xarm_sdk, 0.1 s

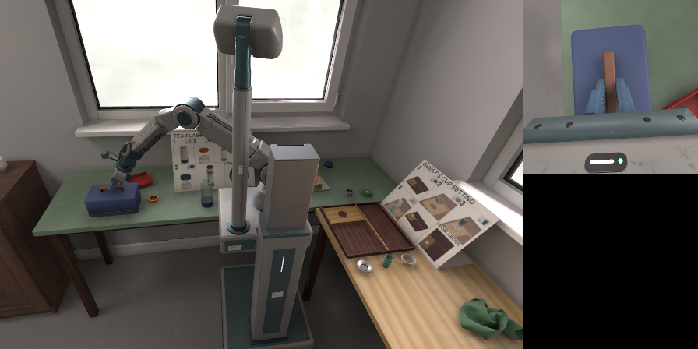R 259 692 113, -3 55 -83, 100 6 0, 15. Base. Camera -834 230 917, 81 -16 -56, -15 -99 7
arm.set_servo_cartesian([259.4, 692.1, 113.3, 179.7, -33.5, 93.4])
arm.set_gripper_position(119)
base.move(0.0, 0.0, 0.0)

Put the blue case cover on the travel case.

arm.set_servo_cartesian([260.1, 691.8, 111.0, 179.7, -33.1, 93.5])
arm.set_gripper_position(57)
base.move(0.0, 0.1, 0.0)
